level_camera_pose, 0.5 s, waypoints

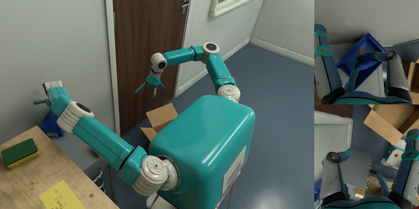R 16 800 1002, -18 98 0, 34 6 -94, 77, tips 0 -45 123, 96 0 108, 0 45 123, -89 0 114. L -465 808 835, -29 89 35, 6 -35 93, 41, tips 0 23 122, 96 0 108, 0 -31 127, -96 0 108. Camera 1545, 5 66 75, 100 -7 0
R504700500482598500534506406077t500500500i500500500m500500500r500500500 L384702459471589535506465593041t500500500i500500500m500500500r500500500

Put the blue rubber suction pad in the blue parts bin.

R504700500482598500534506406078r496500496 L382710461469589534503466594026t500498499i501500501m500503499r499500501
